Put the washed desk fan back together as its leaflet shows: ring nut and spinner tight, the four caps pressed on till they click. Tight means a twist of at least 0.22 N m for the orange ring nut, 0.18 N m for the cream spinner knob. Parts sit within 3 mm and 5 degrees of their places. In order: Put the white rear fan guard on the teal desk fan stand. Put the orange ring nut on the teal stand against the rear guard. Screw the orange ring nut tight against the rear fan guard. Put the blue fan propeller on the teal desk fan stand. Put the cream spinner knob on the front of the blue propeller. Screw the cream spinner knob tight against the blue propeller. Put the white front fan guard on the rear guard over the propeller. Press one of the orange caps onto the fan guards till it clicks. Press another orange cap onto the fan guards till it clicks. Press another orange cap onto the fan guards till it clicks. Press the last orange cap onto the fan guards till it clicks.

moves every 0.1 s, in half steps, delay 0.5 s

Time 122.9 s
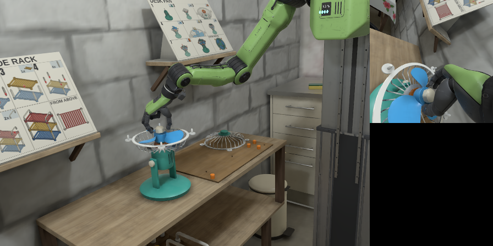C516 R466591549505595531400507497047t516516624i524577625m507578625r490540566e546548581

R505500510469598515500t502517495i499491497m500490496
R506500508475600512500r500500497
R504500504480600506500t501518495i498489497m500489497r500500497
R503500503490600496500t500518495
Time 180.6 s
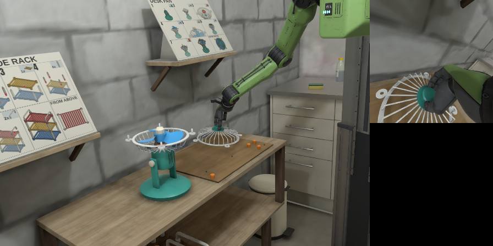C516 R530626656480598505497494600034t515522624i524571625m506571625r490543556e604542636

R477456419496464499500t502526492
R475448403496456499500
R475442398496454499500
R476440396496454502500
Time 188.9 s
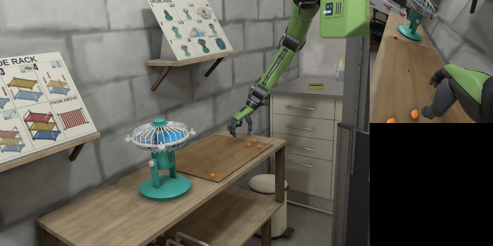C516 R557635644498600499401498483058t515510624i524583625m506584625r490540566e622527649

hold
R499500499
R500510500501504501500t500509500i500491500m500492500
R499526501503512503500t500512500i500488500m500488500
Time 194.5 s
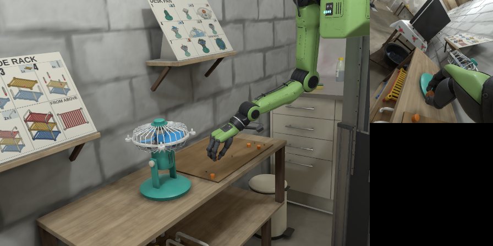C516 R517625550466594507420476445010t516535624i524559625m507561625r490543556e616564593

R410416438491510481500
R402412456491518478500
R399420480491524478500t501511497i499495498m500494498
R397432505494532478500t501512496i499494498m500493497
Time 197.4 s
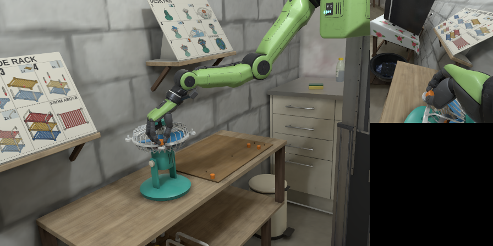C516 R470594519498600499406498467008t515536623i524558624m506560625r490543556e560542559

hold
Rt504526489i497489496m499486493
Rt504525489
R500512500t504524490i497490496m499487494
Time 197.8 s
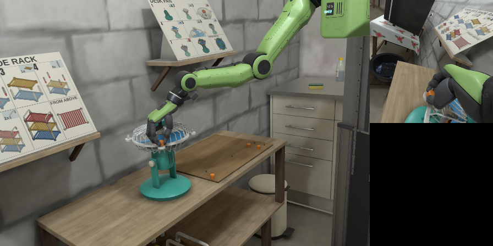C516 R470595519497600499406497466007t514537623i523558624m506560625r490543556e560542559

R500506500t504523490
R500500500
R500496500
R500494500t504524490
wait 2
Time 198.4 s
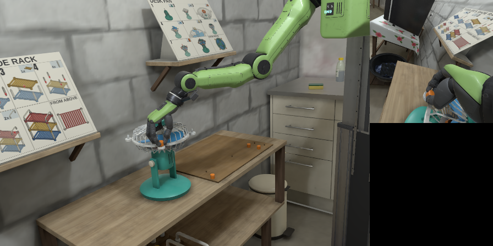C516 R470595519497600499406497467007t515536623i524558624m506560625r490543556e560542559

Rt502512496i499494498m500493497
Rt500499500i500499500m500499500
Rt500499500i500502500m500502500
Rt500498500i500503500m500503500
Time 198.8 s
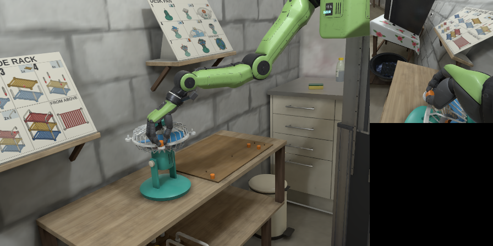C516 R470595519498600499406498466007t515536623i524558625m506560625r490543555e560542559

Rt500498500i500504500m500504500
Rt500493500i500507500m500506500r500499502
Rt500492500r500498506
Rt501495500r500497507
Rr500498506
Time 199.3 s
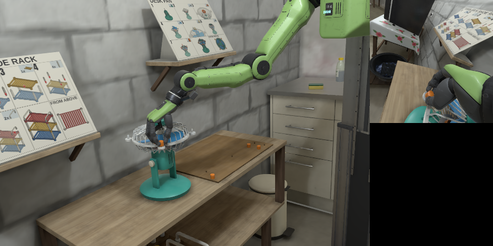C516 R470595519498600499406498466012t514533624i524559625m506561625r490543556e560542559

Rr500500505
R500488500r500500503
R500466500i500501500r500500502
R516456504
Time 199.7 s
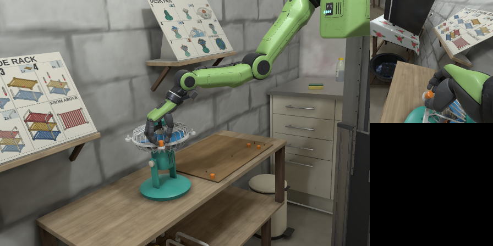C516 R470594519498600499406498467023t514528624i524566625m506567625r490542558e560542559

R540462510501498499500
R569476517503496497500
R590492524503496497500
R607506534501496496500
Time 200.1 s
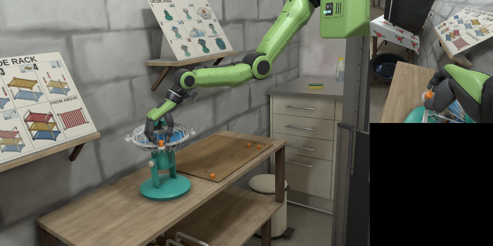C516 R470593519498600499406498467026t515526624i524567625m506568625r490540565e560542559

R618512541501500496500
R619518554500506492500
R614528568498514490500
R598540586500524489500
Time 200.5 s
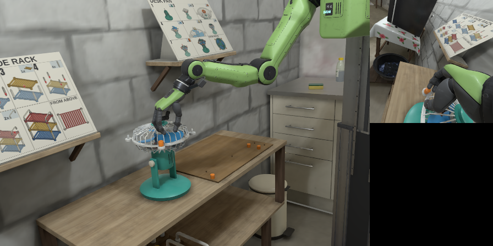C516 R480585522499600500406499465027t515526624i524568625m506568625r490540566e566548562

R576550598501534487500
R559556604501540487500
R546556606500544489500
R539554605501546490500
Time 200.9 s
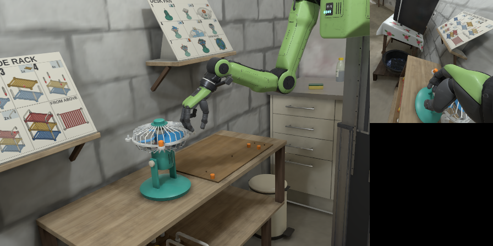C516 R504588532502600500406502467027t515526624i524568625m506568625r490540566e586559570

R538550603501548490500
R538548603501548490500
R539546602503550491500
R539546602503552491500
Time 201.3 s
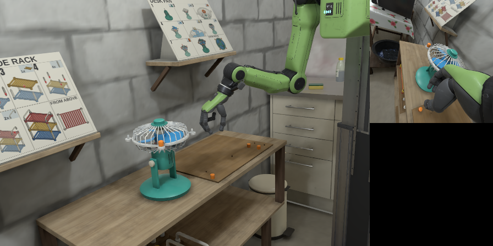C516 R519597550509600499401509488027t515526624i524568625m506568625r490540566e602563588

R539544599503552494500
R540540598504552496500
R542540596506554497500
R543538595507554498500
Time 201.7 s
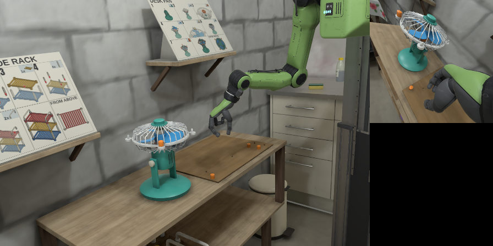C516 R528608571515599494404516522027t515526624i524568625m506568625r490540566e609560606

R546536595508554500500
R547534593509554503500
R549534592510554504500
R550532590512554505500
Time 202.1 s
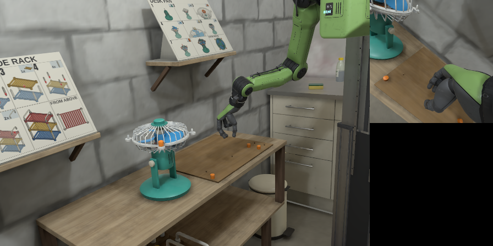C516 R537619595516598490423519561027t515526624i524568625m506568625r490540566e613555619

R554530589513554507500
R556528587513554507500
R555528584514552508500
R552524573514546508500
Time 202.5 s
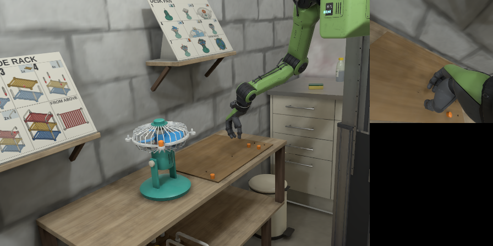C516 R546626612512599489449516584027t515526624i524568625m506568625r490540566e617550627

R542518558513536507500
R528510537510524504500
R513504518
hold
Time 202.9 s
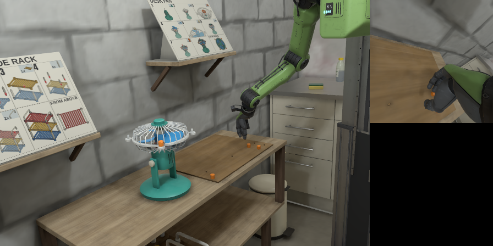C516 R559634633503600495490505599027t515526624i524568625m506568625r490540566e620547631

R499498499500500500500
R499498499
R499508499500502500500t500496500i500503500m500503500
R496524499497506500500
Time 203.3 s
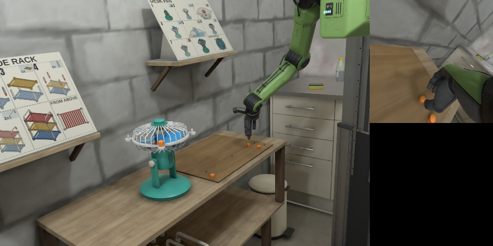C516 R566637644499600503513498599027t515526624i524568625m506568625r490540566e621546632

R494538497497508500500m500503500
R497542497496510499500
R499538499497508497500
R500532500499506499500
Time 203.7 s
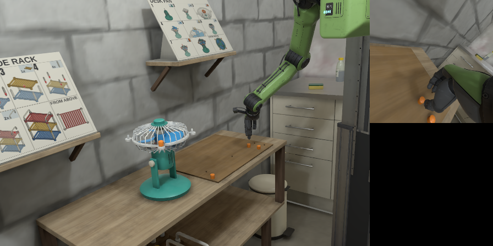C516 R566637644499600503514497599027t515526624i524568625m506568625r490540566e621546632

R499520501499506501500
R500510500
R501502499500500500500
hold
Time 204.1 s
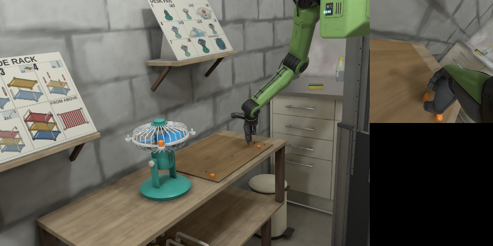C516 R566644644499600501519499598034t515522624i524571625m506571625r490540566e618550627

hold
Rt500508500i500493500m500492500
Rt500511500i500489500m500488500
Rt500511500i500489500m500488500
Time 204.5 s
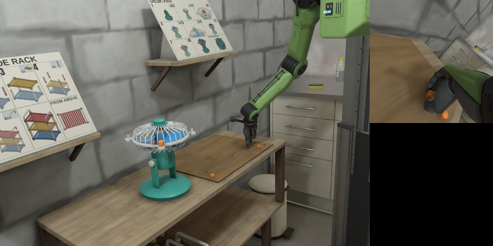C516 R566649644499600500523500597034t515522624i524571625m506571625r490540566e615552624

Rt500509500i499496500m500494499
Rt500502500i499496500m500500499
Rt500499500i499500500m500498499
Rt500504498i499497499m500495498r500500499
R500500500t501508497i499496498m500493498r500500497
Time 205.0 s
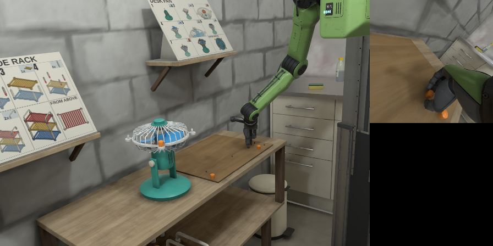C516 R566649644500600500523500597022t515528624i524565625m506565626r490540566e615552624

Rt501507498i500496499m500494498
Rt500507498i500496499r500500497
Rr500500497
hold
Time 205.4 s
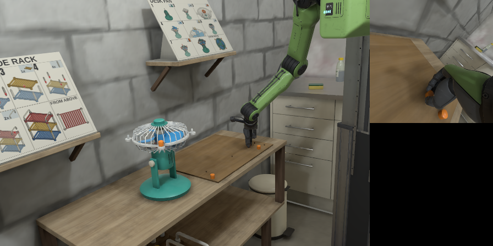C516 R566649644500600500523500597012t515533624i524560625m506562625r490540566e615552624

R499494499r500500497
R499488499500498500500
R500478497501494501500t501507498r500501497
R501466499503492500500
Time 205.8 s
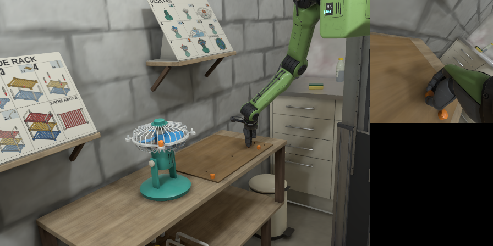C516 R566649644500600500523500597010t515534624i524560625m507560625r490540563e615552624

R501458499503492500500
R501456499504490501500r500501499
R501466499
hold
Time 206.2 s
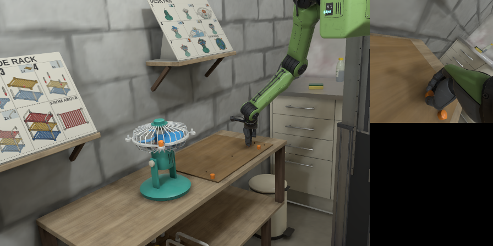C516 R566648644500600500522500598010t515534624i524559625m507560625r490540559e616551625

R500498500500498500500r500501499
hold
R500500500500500500500
B498500499
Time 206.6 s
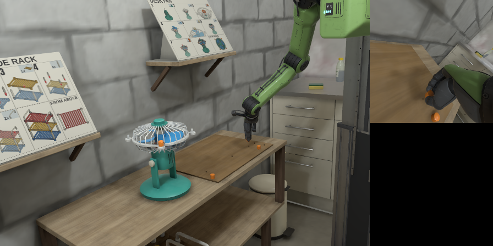C516 R566640644499600502516498599010t515534624i524559625m507559625r490541557e620547630

B491500499
B480500499
B469500501
B459500502
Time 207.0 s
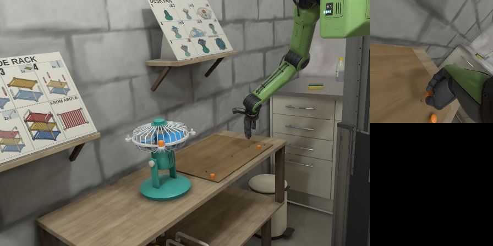C516 R566638644499600503514497599010t515534624i524559625m507559625r490543556e620546632

R504498501 B451500502
B444500501
B438500500
B434500499
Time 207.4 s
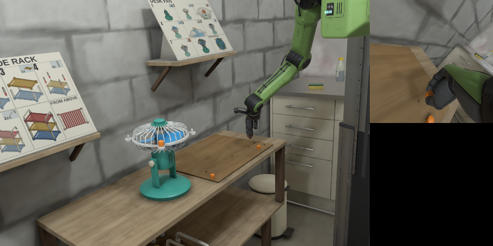C516 R568638645499600503515497599010t515534624i524559625m507559625r490543556e625546633

B432500498
B431500497
B432500497
B434500498
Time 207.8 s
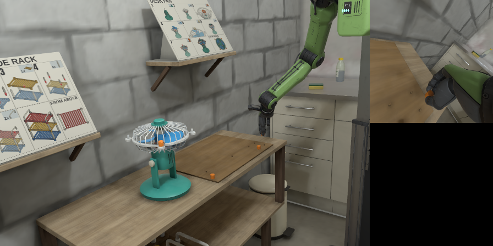C516 R588638654499600503515497599010t515534624i524559625m507559625r490543556e643546641

B439499498
B445499498
B453500496
B462500496
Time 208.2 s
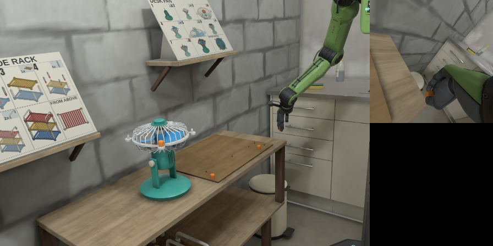C516 R616638666499600503516497599010t515534624i524559625m507559625r490543556e670546653

B472500498
B482500500
hold
B505500507
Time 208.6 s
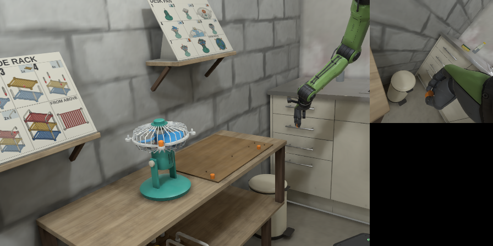C516 R638638675498600503516498599010t515534624i524559625m507559625r490543556e694546663

B517500518
B528500532
R493500496 B538501545
R494500495 B547502558
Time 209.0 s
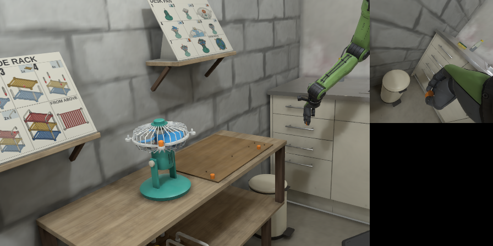C516 R653638682498600503517498599010t515534624i524559625m507559625r490543556e707546668

B553503567
B558503572
B561504574
B562504576
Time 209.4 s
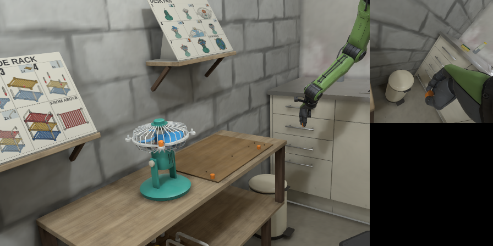C516 R646638678498600503513498599010t515534624i524559625m507559625r490543556e697546664

R500498497 B559504573
B554503566
Rt502507498m499495498 B548502558
B539502549
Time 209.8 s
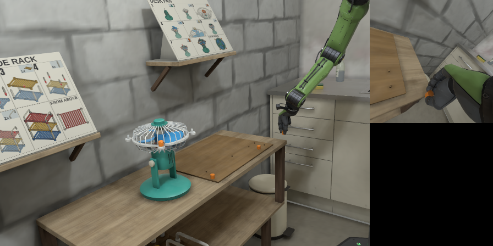C516 R607638647498600502493498600010t515534624i524559625m507559625r490543556e663546646

B529501538
R504500504 B518501522
R505500507 B508500508
Rt500507498i499496499m500495498
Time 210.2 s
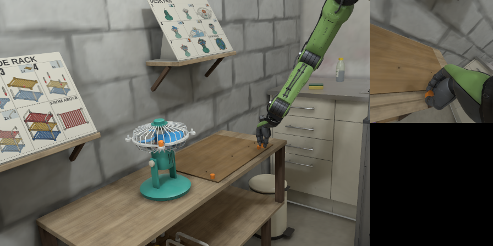C516 R574638606498600502472497596010t515534624i524559625m507559625r490543556e629546618

hold
hold
hold
R494498495
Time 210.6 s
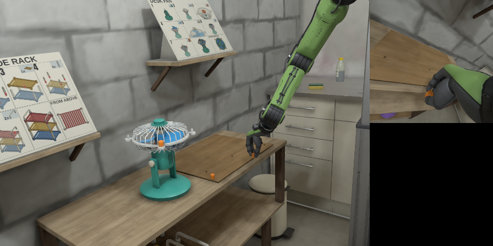C516 R561638583498600502462497592009t516534624i524559625m506558625r490543556e614546600

R470482483506504503500
R439464465511508502500
R412448451514510502500t500508498i499495498
R396434442514514502500
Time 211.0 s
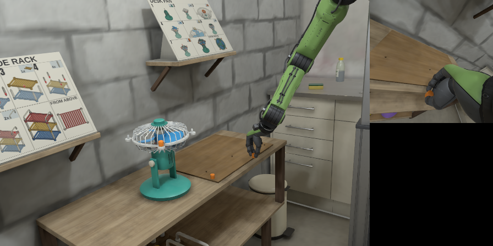C516 R561638582497600502461498592009t516534624i524559625m506558625r490543556e614546600

R392422440511516502500
R396416444510516501500
R402410450506516500500
R405406453503516500500
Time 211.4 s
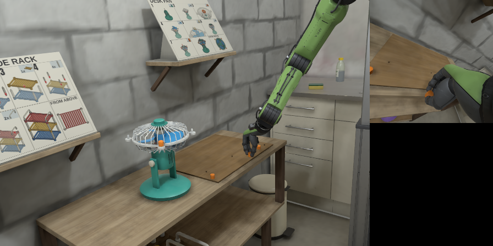C516 R554634579496600506463494593009t516534624i524559625m506558625r490543556e610548596

R406402457499516499500
R408398458494516497500
R408400458490516499500t500510497m500495498
R414412464485514502500t500512496i499495498
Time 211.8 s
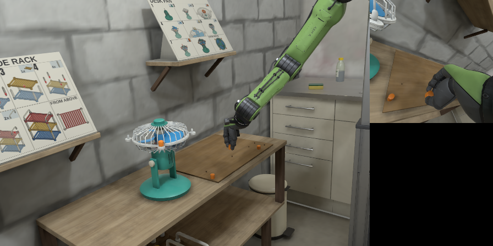C516 R532619567496599515474485595009t516534624i524558625m506558625r490543556e594548580

R437456474485506502500i499494498m500494497
R463500487487500502500
R484516496
hold
